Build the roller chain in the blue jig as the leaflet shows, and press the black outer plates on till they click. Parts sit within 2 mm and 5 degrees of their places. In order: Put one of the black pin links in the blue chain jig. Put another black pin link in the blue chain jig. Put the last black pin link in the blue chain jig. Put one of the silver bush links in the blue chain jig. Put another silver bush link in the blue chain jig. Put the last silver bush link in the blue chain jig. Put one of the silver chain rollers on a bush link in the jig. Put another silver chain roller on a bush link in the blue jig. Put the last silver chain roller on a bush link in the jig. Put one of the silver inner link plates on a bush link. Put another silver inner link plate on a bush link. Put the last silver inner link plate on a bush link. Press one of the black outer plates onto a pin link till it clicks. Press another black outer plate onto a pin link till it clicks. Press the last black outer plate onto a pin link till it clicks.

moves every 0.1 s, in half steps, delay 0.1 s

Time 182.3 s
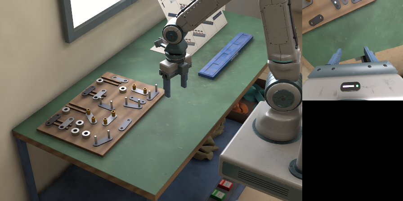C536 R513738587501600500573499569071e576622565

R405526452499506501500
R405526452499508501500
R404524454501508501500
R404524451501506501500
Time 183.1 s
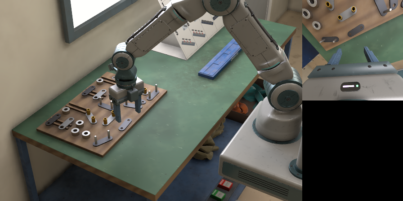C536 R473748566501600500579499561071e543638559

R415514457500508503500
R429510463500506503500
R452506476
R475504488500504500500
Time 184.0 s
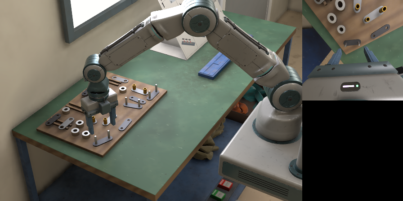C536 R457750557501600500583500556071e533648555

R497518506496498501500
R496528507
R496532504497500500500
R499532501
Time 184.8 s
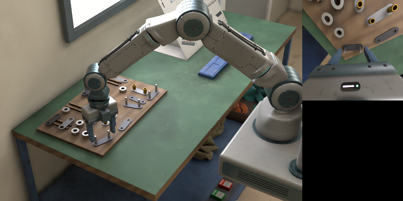C536 R456761558500600497582501557071e528653557

hold
hold
R500500500500500500476
hold
hold
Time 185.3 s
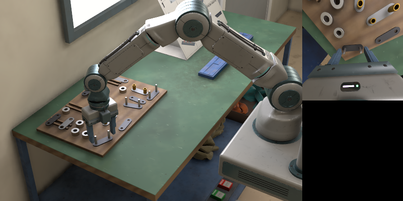C536 R456761558500600497582501557058e528653557

hold
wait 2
R500494500
R501484501
R506462506500498500500
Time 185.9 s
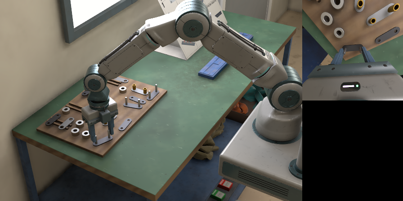C536 R456760558500600497582501557058e528653557

R514446514
R529438530500496500500
R545440551500494500500
R561456567500492500500
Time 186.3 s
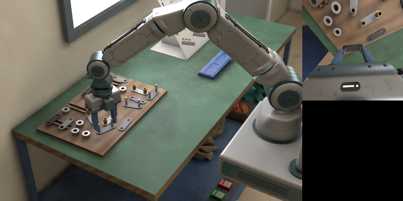C536 R460749563500600497581502559058e534646559

R569474575500492500500
R572488575499494499500
R572496575499494499500
R573500577501492499500
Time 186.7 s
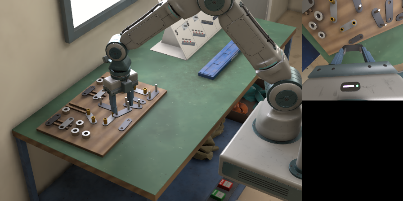C536 R476744581500600497577502564058e547636567

R572500578501492499500
R572498578500494500500
R572498578500494500500
R573498577500492500500
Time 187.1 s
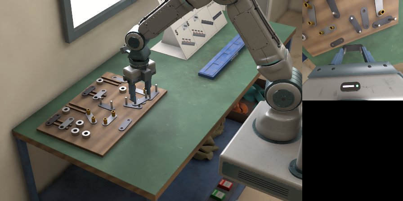C536 R491744598500600497574502568058e556631574

R573500577501492499500
R572500578501494499500
R572500578500494500500
R573498577500492500500
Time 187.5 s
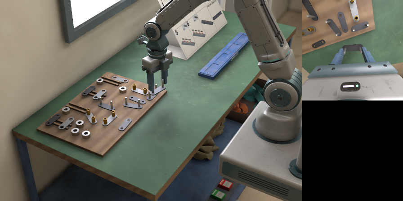C536 R505744612500600498570502571058e561629578

R572498575500492500500
R572500575500494500500
R572500578501494499500
R572500578501492499500
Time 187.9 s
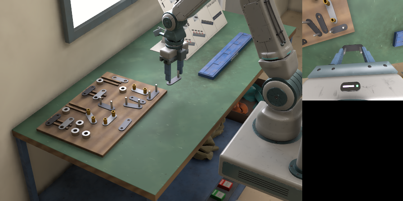C536 R522744631500600498566502575058e569628585

R572498578500492500500
R570500577500492500500
R572500578500494500500
R572500575501494499500
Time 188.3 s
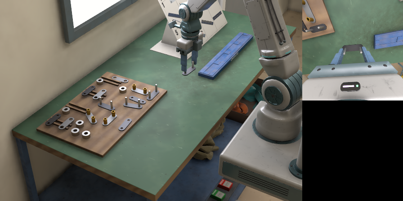C536 R537745647500600498561502579058e574629593

R573500577501492499500
R573506577500492500500
R570514577500494500500
R562530568500494500500
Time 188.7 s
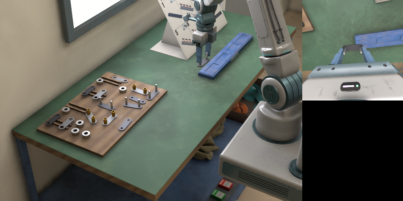C536 R551745662500600498557502582058e577631599

R554540556501492499500
R536534538
R519522520501496501500
R507508507501498501500
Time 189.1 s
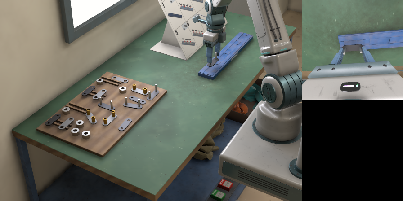C536 R561753673500600498553502585058e579636610

R503502503
hold
hold
R497508500494500497500
R494516500492500494500
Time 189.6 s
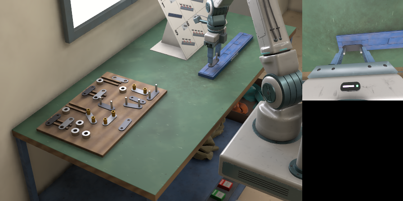C536 R561753673500600498553502585058e579637611

R491522503490502493500
R493518501490502493500
R496514501493500496500
R497510500
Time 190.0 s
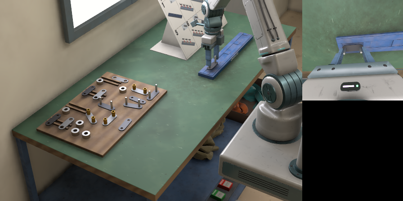C536 R559758673505599491554505584058e575642616

R500506500
R500504500
R498502504
R498500507
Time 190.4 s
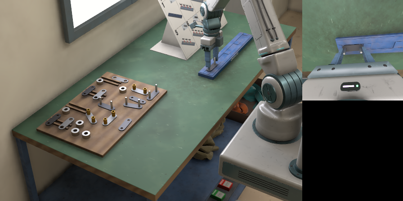C536 R559759674505599490554506584058e575642616

R500502506506500503500
R500502503513500507500
R503504500513500507500
R501504499510502507500
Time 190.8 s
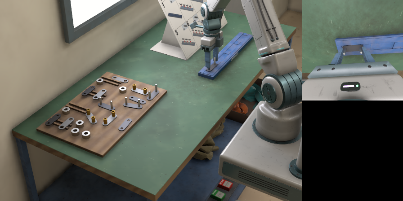C536 R559759674502600495553503584058e576641615

R501502499
R501502499503500500500
R500500500
hold
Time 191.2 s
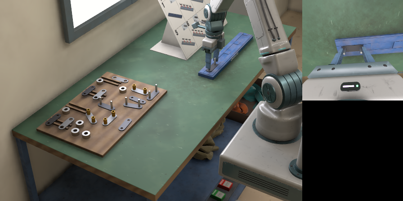C536 R559760674500600498554502584058e577640614

R501500501500500500514
R500500500500500500512
hold
R500500500
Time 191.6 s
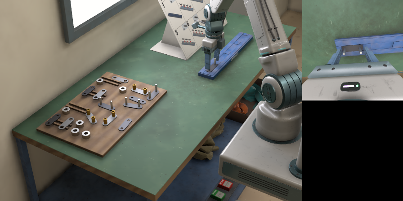C536 R559760674500600498554501584070e577640614

hold
R500492500
R500480500
R500462500
R499452499
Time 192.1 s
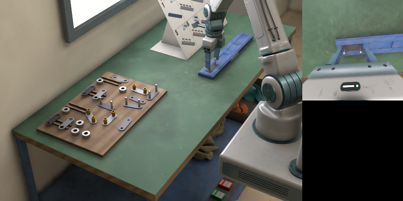C536 R559757674500600499554501584070e578638612

R493458496
R486472488500500500505
R467486474
R447496459499498501497
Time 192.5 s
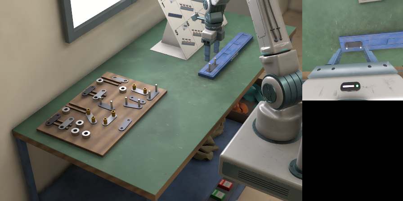C536 R558750673500600499554501584074e579635608

R429500446
R421500440
R417500436
R415500434500498500500
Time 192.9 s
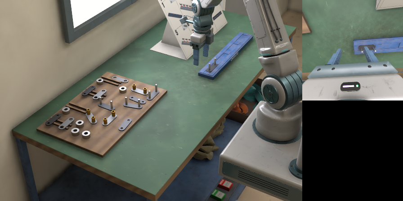C536 R542749660500600498553502585071e572633601

R415500437
R417500436
R417500436
R417500436500498500500
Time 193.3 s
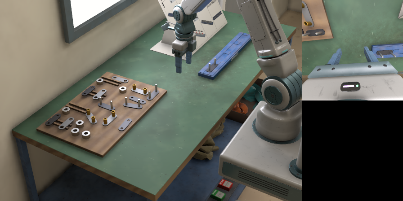C536 R524749646500600498552502585071e565633595

R415504437
R415508437
R425516442500498500500
R438522452
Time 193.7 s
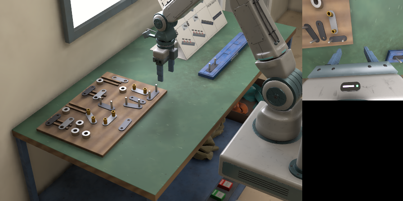C536 R506750633500600498552501586071e557635590

R460520469
R479512484
R492504494
hold
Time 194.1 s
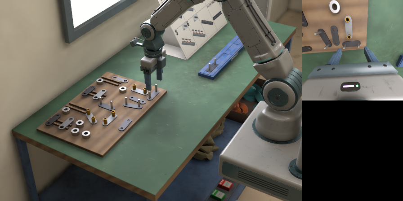C536 R499754627500600498551501586071e553637589

hold
hold
R499508499
R497518500
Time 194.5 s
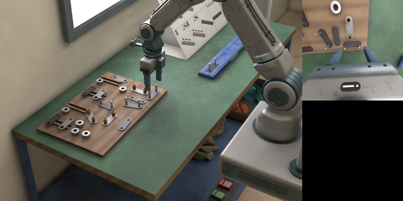C536 R499754627500600498551501586071e553638589

R497526500500498500500
R497528500
R500524500
R500518500
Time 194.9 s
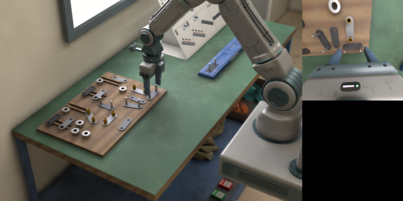C536 R498760626500600498550502586071e550640591

R500512500
hold
R500502500
R500500500500500500476
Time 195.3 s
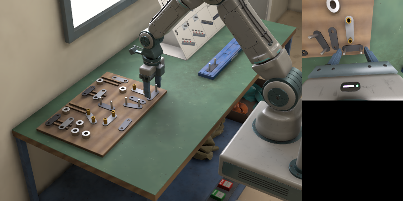C536 R498761626500600498550502586071e549641592

hold
R500500500
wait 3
R500494500
R501484501
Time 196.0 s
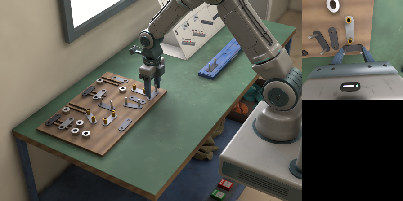C536 R498761626500600498550502586058e549641591

R506464506
R514446512
R532436528
R551440545500502500500
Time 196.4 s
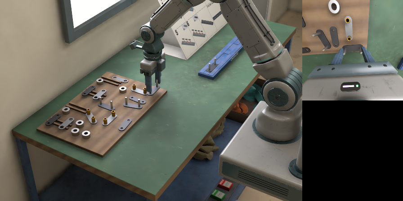C536 R500753628500600498550501586058e555636590

R569458561
R576476568
R580490573
R580496573
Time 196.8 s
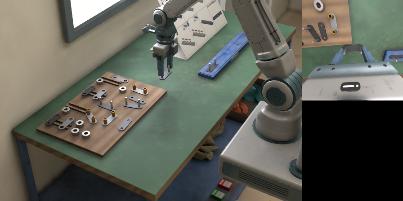C536 R514745642500600498551502586058e564633593

R580498573500502500500
R580500573
R582500571
R579500571
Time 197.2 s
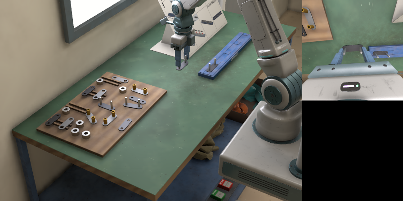C536 R532745657500600498552502586058e571633600

R579500571501502499500
R580500573
R580498573
R580500573
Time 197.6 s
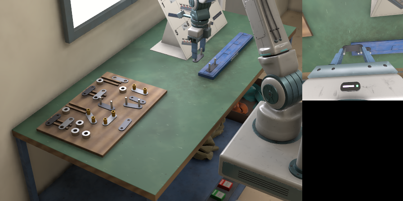C536 R549745673500600499552501585058e576636608

R580504573
R578510570499502499500
R571522563
R560536554
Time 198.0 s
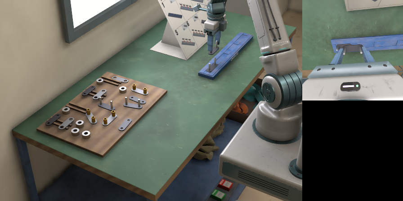C536 R565746688500600498553502585058e582641618

R540540536
R524538519
R508528506
R501516501
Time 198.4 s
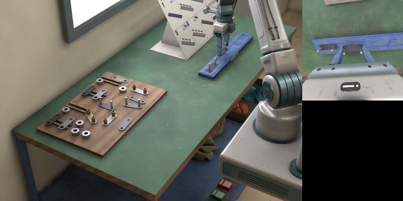C536 R573754695500600498553502585058e584646624

hold
hold
hold
R500506500492500494500e483516508
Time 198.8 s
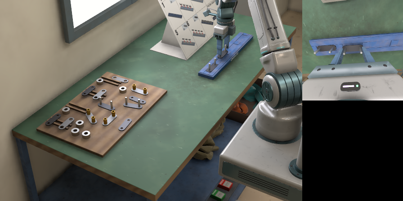C536 R573756695500600498553501585058e584647625

R499514499485500490500
R497516500487500493500
R500510500
R501504499
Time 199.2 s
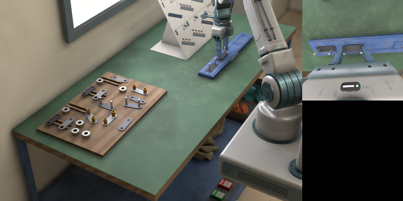C536 R573759695505599490553506584058e580652628

R500504500
R498502504
R500500506
R500500506506500503500
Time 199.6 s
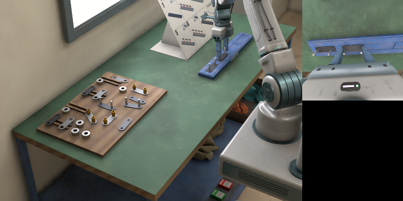C536 R573759695505599490554506584058e580652628

R501502501511500506500
R501502499514500509500
R501504499511500506500
hold
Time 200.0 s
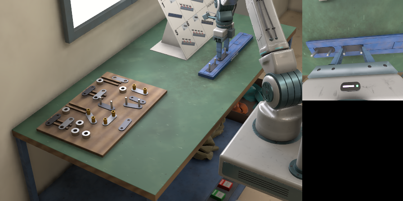C536 R573760695500600498553501585058e582649626

R500500500503500500500
hold
hold
R500500500500500500515
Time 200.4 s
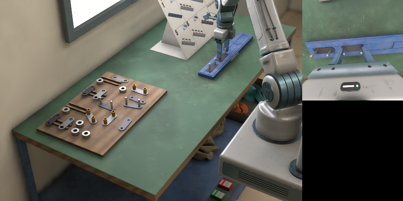C536 R573760695500600499553501585058e582649626

R500500500500500500512
hold
hold
hold
R500492500
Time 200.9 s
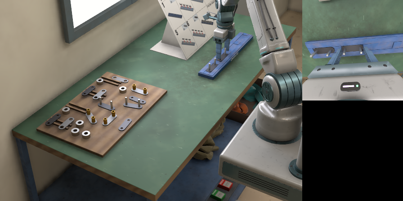C536 R573760695500600499553501585070e582649626

R500480500
R500462500
R499452499500502500500
R494458494500506500500
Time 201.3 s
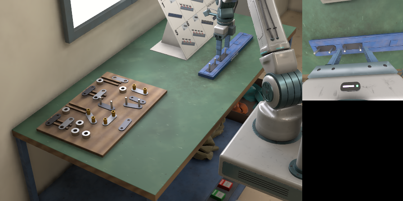C536 R573753695500600499554501584070e583646623

R485472487500510500505
R467488471500518500500
R450496454500526500497
R432500438500528500500
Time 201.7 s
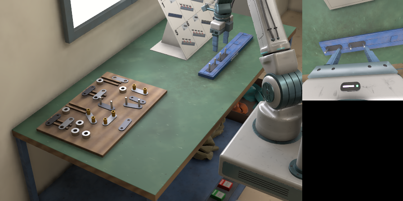C536 R566749689500600499564500577071e580642618

R421500429500530500500
R418500426500530500500
R418498426500530500500
R420498427499530501500
